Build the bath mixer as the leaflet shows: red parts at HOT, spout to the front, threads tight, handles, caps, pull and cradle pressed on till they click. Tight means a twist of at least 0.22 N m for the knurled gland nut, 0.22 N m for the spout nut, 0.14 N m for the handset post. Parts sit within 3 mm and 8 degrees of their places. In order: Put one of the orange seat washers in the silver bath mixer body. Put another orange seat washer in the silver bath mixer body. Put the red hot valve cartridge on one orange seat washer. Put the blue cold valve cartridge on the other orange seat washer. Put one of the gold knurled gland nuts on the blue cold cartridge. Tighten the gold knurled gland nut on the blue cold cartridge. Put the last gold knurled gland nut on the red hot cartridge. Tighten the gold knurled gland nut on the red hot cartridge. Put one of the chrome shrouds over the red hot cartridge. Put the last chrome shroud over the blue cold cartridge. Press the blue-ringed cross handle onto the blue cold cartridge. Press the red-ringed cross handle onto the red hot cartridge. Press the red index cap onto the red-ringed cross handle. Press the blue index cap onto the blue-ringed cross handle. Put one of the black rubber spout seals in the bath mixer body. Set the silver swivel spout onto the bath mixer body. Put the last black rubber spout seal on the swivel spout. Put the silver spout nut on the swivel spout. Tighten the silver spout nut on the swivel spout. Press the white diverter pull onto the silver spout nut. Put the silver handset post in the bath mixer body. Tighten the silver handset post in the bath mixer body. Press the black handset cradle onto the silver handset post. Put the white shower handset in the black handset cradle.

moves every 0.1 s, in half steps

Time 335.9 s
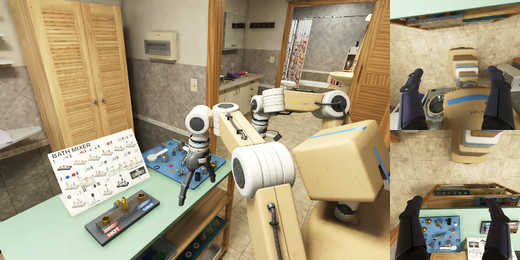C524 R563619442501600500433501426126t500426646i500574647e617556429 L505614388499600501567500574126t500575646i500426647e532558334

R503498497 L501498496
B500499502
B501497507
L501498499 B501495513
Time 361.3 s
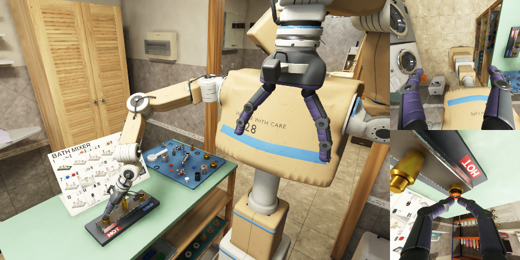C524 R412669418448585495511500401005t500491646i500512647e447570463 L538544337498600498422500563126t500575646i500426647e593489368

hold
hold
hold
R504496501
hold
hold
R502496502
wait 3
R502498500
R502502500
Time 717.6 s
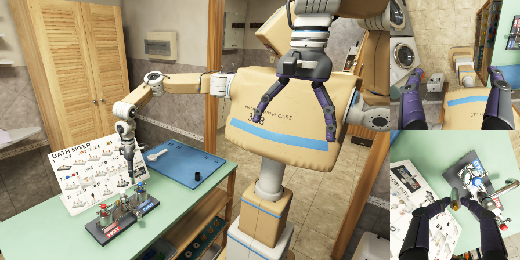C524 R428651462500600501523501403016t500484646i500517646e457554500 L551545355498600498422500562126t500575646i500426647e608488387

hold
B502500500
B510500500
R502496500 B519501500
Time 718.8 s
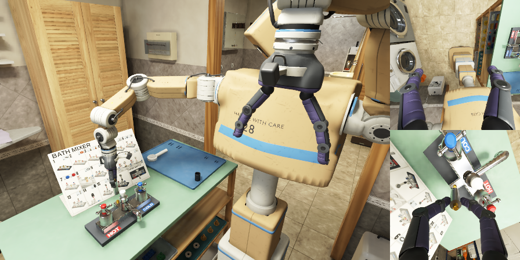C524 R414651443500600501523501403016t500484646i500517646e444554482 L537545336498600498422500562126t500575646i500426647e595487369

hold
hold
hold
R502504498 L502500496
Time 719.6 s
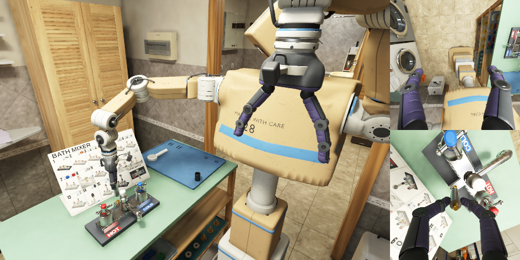C524 R414654443500600501523501403016t500484646i500517646e444556480 L538545337498600498422500562126t500575646i500426647e595488369

hold
hold
hold
hold
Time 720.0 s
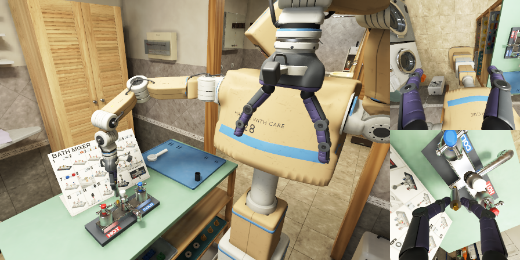C524 R414655443500600501523501403016t500484646i500517646e444556480 L538545337498600498422500562126t500575646i500426647e595488368

R502508502498498500500
R502520502496498498500
R502522502
R504514500
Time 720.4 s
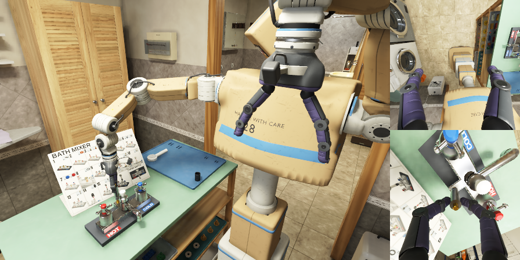C524 R414659444501600499524499403016t500484646i500517646e444558479 L538545337498600498422500562126t500575646i500426647e595488369

R504506502
R504498500
hold
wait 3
R504498500
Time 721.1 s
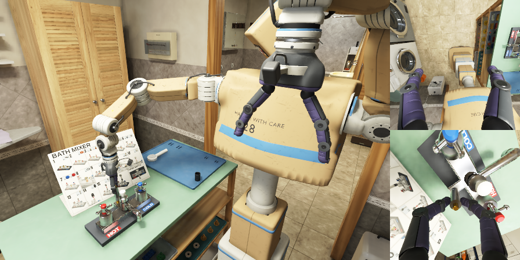C524 R414660443501600499524499403016t500484646i500517646e444559479 L538545337498600498422500562126t500575646i500426647e595488369

R504502500
R504504500
R502506502
R502506502
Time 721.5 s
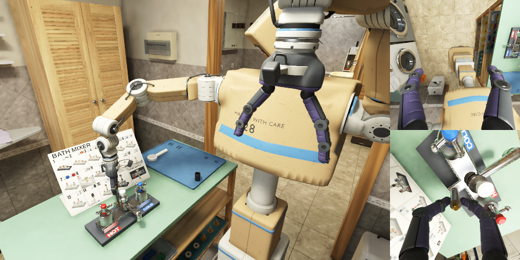C524 R414662443501600499524499403016t500484646i500517646e444560478 L538545337498600498422500562126t500575646i500426647e595488368

R502506500
R504508500
hold
R504494500
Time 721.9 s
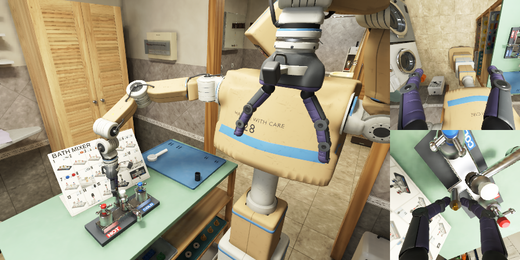C524 R414663443501600499524499403016t500484646i500516646e444561478 L538545337498600498422500562126t500575646i500426647e595488368

hold
hold
hold
hold
hold
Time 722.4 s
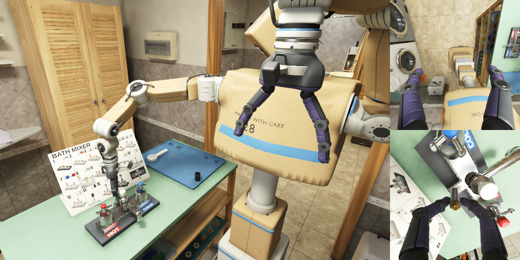C524 R414663443501600499524499403016t500484646i500516646e444561478 L538545337498600498422500562126t500575646i500426647e595488368

R504496500500520502500
R504496500502542502500t500515494i500479491
R502494500502566502500
R502494500502584500500
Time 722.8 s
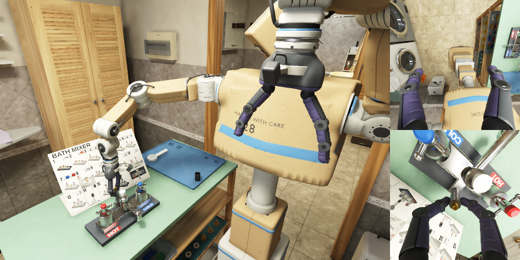C524 R414663444500600500487500401016t500484646i500516646e444562478 L538545337498600498422500562126t500575646i500426647e595488368

R504494500500590500500
R504494500500590500500
R504494502500592500500
R504494502500592502500
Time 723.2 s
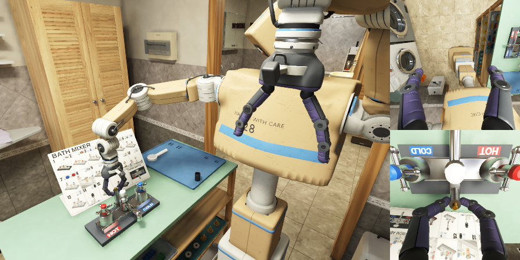C524 R414663444501600500428501430016t500484646i500516646e444564478 L538545337498600498422500562126t500575646i500426647e595488368

R504494502500592502500e500504496
R504494502500592500500
R504494500500592500500
R504494502500586500500
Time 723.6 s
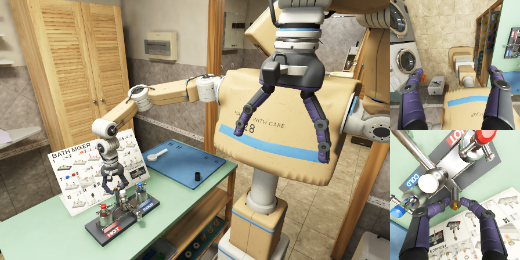C524 R414663444501600500400501490016t500484646i500516646e445565479 L538545337498600498422500562126t500575646i500426647e595487368

R504494502500556500500
hold
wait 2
Rt500508497i500489496
R504492502t500499500i500499500
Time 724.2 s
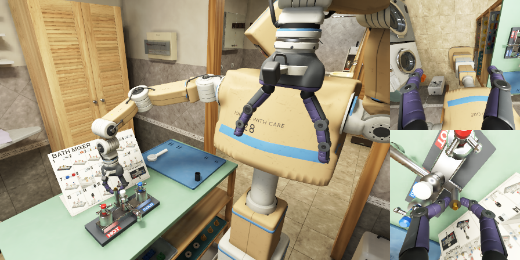C524 R414663444501600500400501506016t500484646i500516646e445566479 L538545337498600498422500562126t500575646i500426647e595487368

R504482502t500498500i500502500
R502472500t500499500i500500499
R504466500t500498500i500502500
R504468498500494500500t500501500i500499500
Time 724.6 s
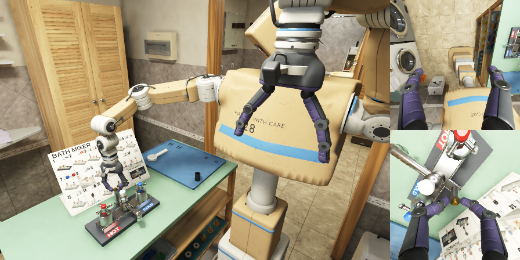C524 R414659444501600500400501506021t500481646i500518646e445564480 L538545337498600498422500562126t500575646i500426647e595487368

R504478498500456500500
R504490498500416500500t500501500
R504496502500394500500e497488494
R504496502500392500500
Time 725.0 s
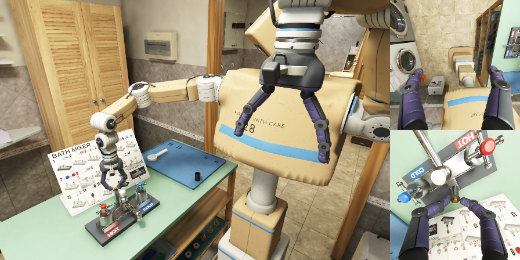C524 R414657444500600500410500457019t500482646i500517646e444562481 L538545337498600498422500562126t500575646i500426647e595488368

R504496502500390500500
R504496500500392500500
R504496500500390500500
R504496500500392500500
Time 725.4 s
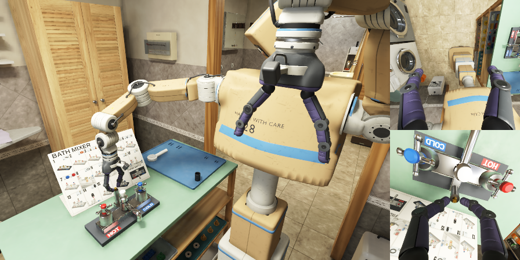C524 R414657443500600500469500405019t500482646i500517646e444560481 L538545337498600498422500562126t500575646i500426647e595488369

R502496502500392500500e497488488
R502496502500392500500
R504496502500392500500
R504496502500392500500
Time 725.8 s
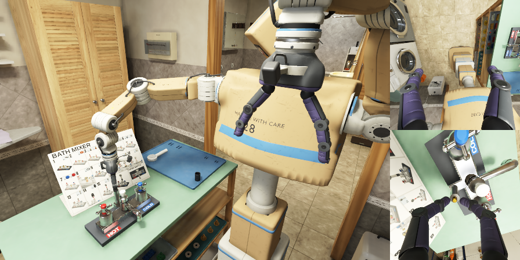C524 R414657443500600501547500412019t500482646i500517646e444558480 L538545337498600498422500562126t500575646i500426647e595488368

R504496500500392500500
R504496500500390500500
R502496500500392502500e499488488
R502496500500390502500
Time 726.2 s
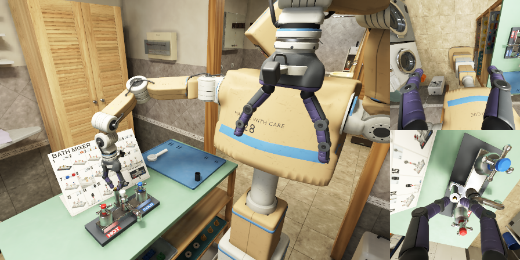C524 R414657443500600500596500474019t500482646i500517646e443556478 L538545337498600498422500562126t500575646i500426647e595488368

R504496502500394500500
R504496502500392500500
R504496502500390500500e499504494
R504496502500388500500
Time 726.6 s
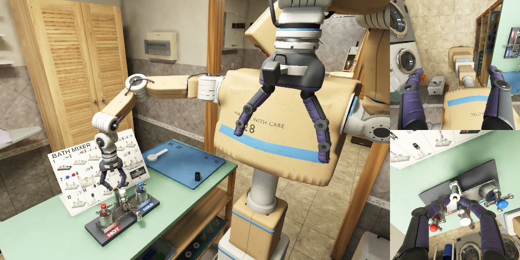C524 R415657443500600500586500550019t500482646i500517646e443555478 L538545337498600498422500562126t500575646i500426647e595488369

R502498502500390500500e499508494
R504498500500392500500
R504500500500392500500
R504498500498390500500t500501500e499500494
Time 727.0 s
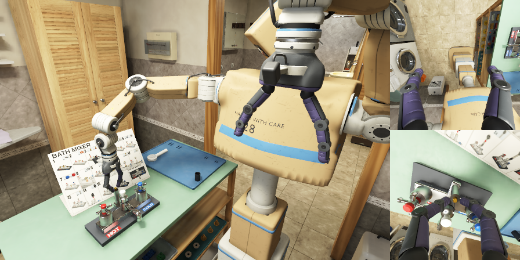C524 R415657444500600500524500597019t500482646i500517646e443555477 L538545337498600498422500562126t500575646i500426647e595488369

R502498500498390500500t500505498i500494498e500510498
R504498502500398500500t500501500i500499500
R504498502500436500500t500506498i500492497
R504496500500476502500t500499501i500502501
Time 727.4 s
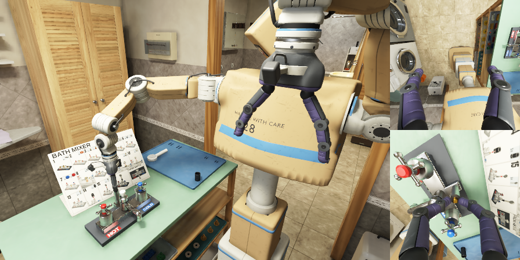C524 R415658444501600500458501591012t500485645i500514645e443555477 L538545337498600498422500562126t500575646i500426647e595488368

Rt500504498i500494498
Rt500497501i500503502
Rt500503501i500502502
R502496502500506500500t500502501i500503501
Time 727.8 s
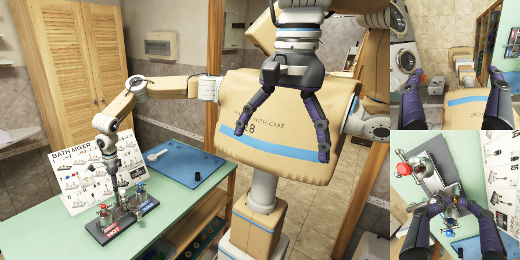C524 R415657444500600500456500590011t500486646i500513646e443555477 L538545337498600498422500562126t500575646i500426647e595488368

R502498502500514500500t500504501
R502498502500530500500t500501500i500499500
R504496502500548500500t500504498i500493498
R504496502500574500500t500508496i500487495
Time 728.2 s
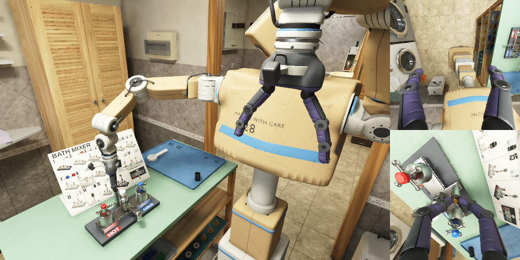C524 R415657444500600500476500597008t500489646i500514646e443556477 L538545337498600498422500562126t500575646i500426647e595488368

R502498502500596500500t500510495i500484493
R502498500500606500500
R504496500500610500500
R504496500500608500500
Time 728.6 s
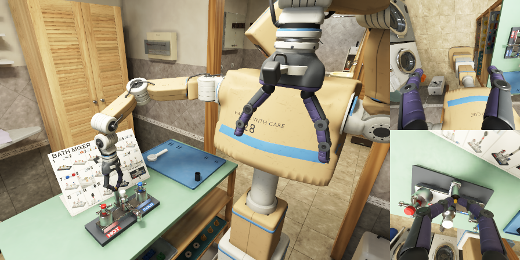C524 R415658443500600500549500587007t500490645i500513646e444559478 L538545337498600498422500562126t500575646i500426647e595488368

R504498502500608502500
R504496502500608502500e500506500
R504496502500608500500
R504496500500608500500
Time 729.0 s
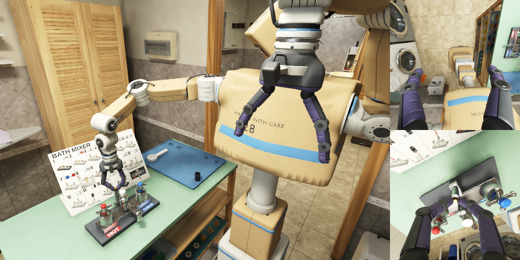C524 R415658443500600500597500525007t500490645i500513646e444560479 L538545337498600498422500562126t500575646i500426647e595488368

R504496502500608500500
R504496500500608500500
R504496500500608502500
R504496500500610502500
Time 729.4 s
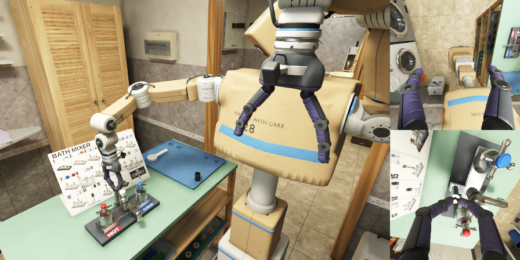C524 R414658443500600501585500448007t500489645i500512646e444563481 L538545337498600498422500562126t500575646i500426647e595488369

R504496500500608500500
R504496500500610500500
R506496499500610500500e500502496
R506496499500610500500
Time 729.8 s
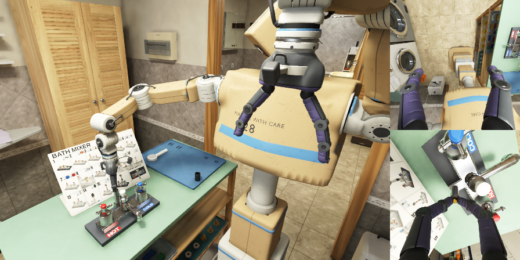C524 R414658443500600501521500402007t500489645i500512646e445564481 L538545337498600498422500562126t500575646i500426647e595488368

R504496500500608500500
R504496500500610502500
R504496500500610502500
R504496500500610500500
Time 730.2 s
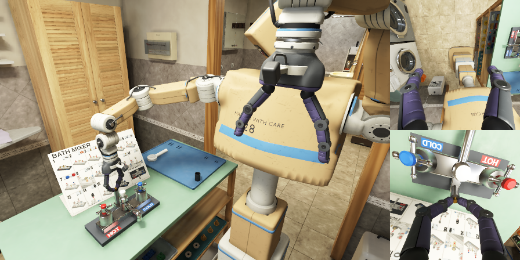C524 R414658444500600500445500417007t500489645i500512646e445566482 L538545337498600498422500562126t500575646i500426647e595488369

R504498500500608500500
R504498500500606500500
R504496500500610500500
R504496500500610500500
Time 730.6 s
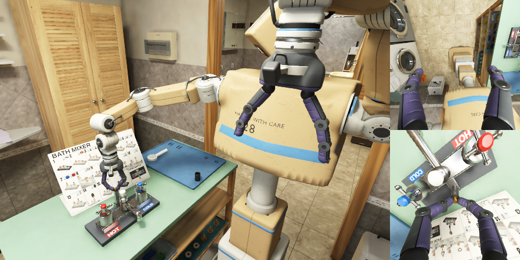C524 R414658444500600500402500482007t500489645i500512646e445568481 L538545337498600498422500562126t500575646i500426647e595488369

R504496500500600500500
R504496500500562500500e499500492
hold
R504496500500504500500
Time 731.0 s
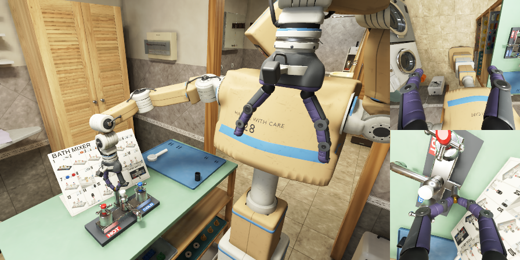C524 R414658444501600500405501530007t500489645i500512646e446569481 L538545337498600498422500562126t500575646i500426647e595488368

hold
hold
R504496500498496500500t500507497i500489495
R504494500498490500500t500503499i500496499
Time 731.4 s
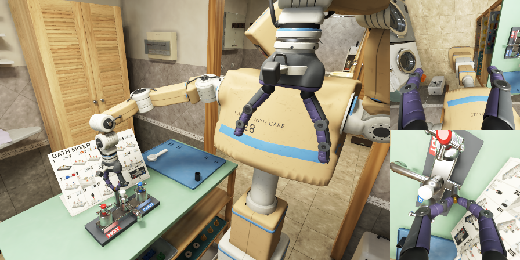C524 R414658444500600500404500529007t500489645i500513646e446569481 L538545337498600498422500562126t500575646i500426647e595488368

R504494500500474500500t500499500i500501500
R502492500500456500500t500497500i500503500
R502492500500430500500t500496500i500504500
R504492502500406500500i500503500
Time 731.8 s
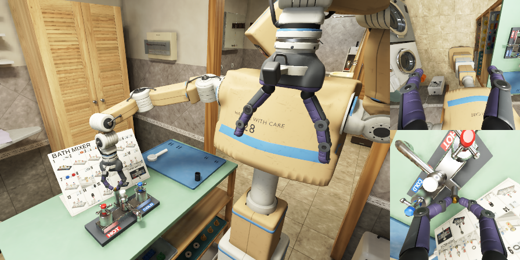C524 R414657444501600500401501488013t500486646i500516646e445568481 L538545337498600498422500562126t500575646i500426647e595488368

R504494502500394500500t500497500
R504496502500392500500t500497500i500501500
R504496502500390500500
R502496502500392500500
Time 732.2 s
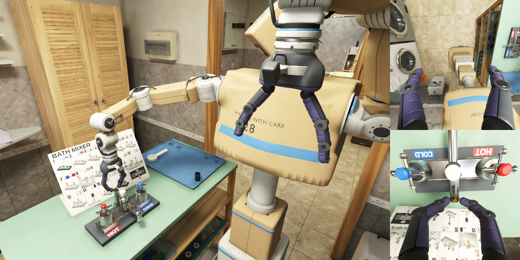C524 R414657443500600500440500420018t500482646i500517646e445566482 L538545337498600498422500562126t500575646i500426647e595488368

R502496502500392500500i500501500e497486494
R504498500500394500500
R504496502500392500500
R504496502500392500500
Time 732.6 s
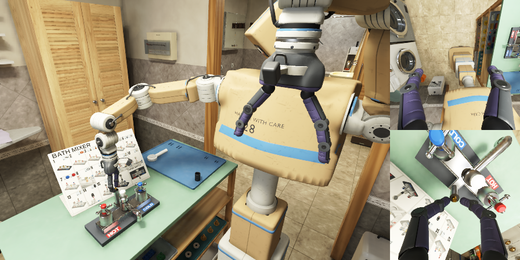C524 R414657443500600500515500401019t500482646i500517646e445564481 L538545337498600498422500562126t500575646i500426647e595488369

R504496502500394500500
R504496500500390500500
R504496500500392500500
R504496500500390500500
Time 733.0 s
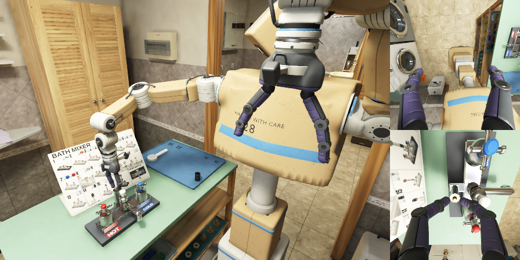C524 R414657443500600501582500442019t500482646i500518646e444563481 L538545337498600498422500562126t500575646i500426647e595488369

R504496502500390502500
R504496502500392502500e495488489
R502496502500392500500
R502496500500392500500
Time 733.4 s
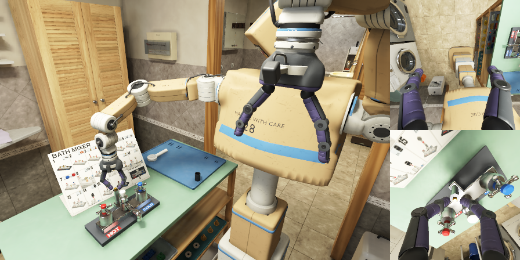C524 R414657443500600500598500518019t500482646i500518646e444560480 L538545337498600498422500562126t500575646i500426647e595488369

R504496500500392502500
R504496502500388502500
R504496502500390500500
R504498500500390500500
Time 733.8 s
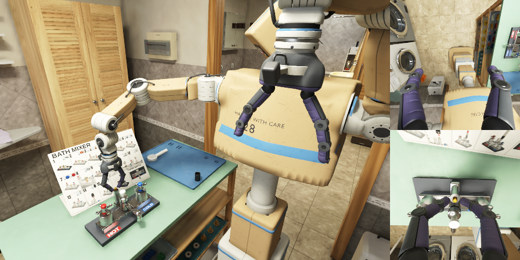C524 R415657443499600500555500584019t500482646i500518646e444559479 L538545337498600498422500562126t500575646i500426647e595488369

R504498500500390500500
R504500500500392500500e498486486
R502498500498392500500t500503499i500495499
R502498502498400502500t500502500i500498500
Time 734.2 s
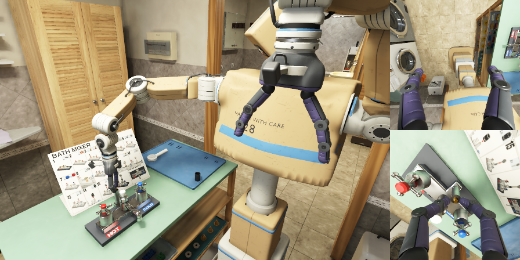C524 R414658443500600499479501598016t500484645i500516646e443556478 L538545337498600498422500562126t500575646i500426647e595488369

R504498502500436502500t500503499i500495499
R504496502500476500500t500499501i500501501
Rt500503499i500495498
R502496502500500500500t500499501i500501501
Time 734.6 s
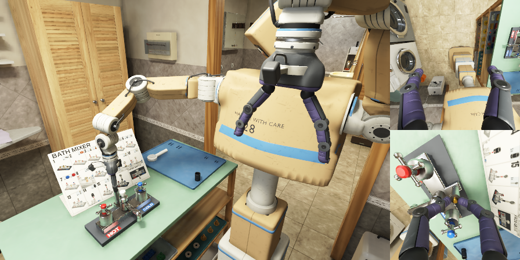C524 R415658444500600499460501592011t500485645i500513645e443555478 L538545337498600498422500562126t500575646i500426647e595488369

hold
Rt500499501
Rt500505500i500496500
R504496500500506500500i500495500
R504496500500514500500t500505500i500495500
